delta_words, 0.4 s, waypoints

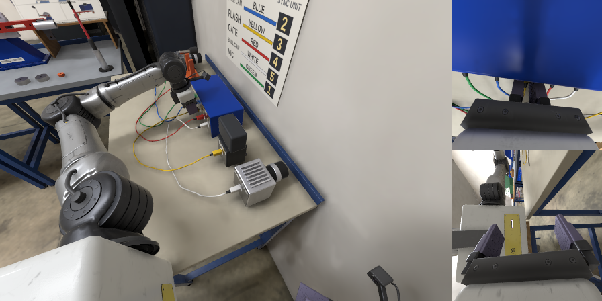R 140 391 -32, -84 19 51, 31 94 16, 94. L -136 416 543, 19 98 8, 39 0 -92, 13. Base. Head 69 52. Camera 1271, 0 78 62, 100 0 0

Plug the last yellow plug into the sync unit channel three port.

R right 1 away 1 tipaway 0 L right 9 up 1 away 4 tipaway 0 close 13 E499500
